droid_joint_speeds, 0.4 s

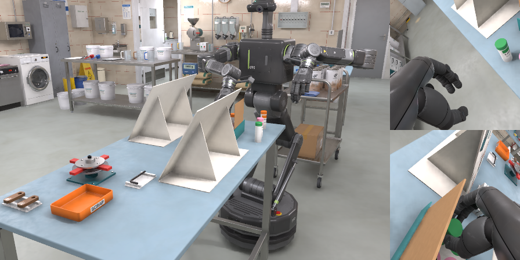R joints 84 -5 -90 60 -126 63 -126, 577 142 958, 0 0 -100, 95 32 0, 23, tips 15 27 124, 24 64 125, 6 66 125, -10 43 56, -22 42 51. L joints 130 91 -121 128 67 -72 50, 387 387 1051, 0 0 -100, -99 -16 0, 31, tips 15 -24 124, 24 -70 125, 6 -69 125, -10 -40 66, -21 -39 60. Torso joints 328. Base. Camera 1825 1023 1380, -72 -62 -30, -65 76 -1

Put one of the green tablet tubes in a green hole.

[-0.02, -0.01, -0.01, -0.02, -0.01, -0.02, 0.00, 0.92, 0.000, 0.000, 0.000, 0.000, 0.000, 0.000, 0.000, 0.000, 0.000, 0.000, 0.000, 0.000, 0.000, 0.000, 0.000, 0.00, 0.00, 0.00, 0.00, 0.00, 0.00, 0.00, 0.69, 0.000, 0.000, 0.000, 0.000, 0.000, 0.000, 0.000, 0.000, 0.000, 0.000, 0.000, 0.000, 0.000, 0.000, 0.000, 0.000, 0.000, 0.000, 0.000]
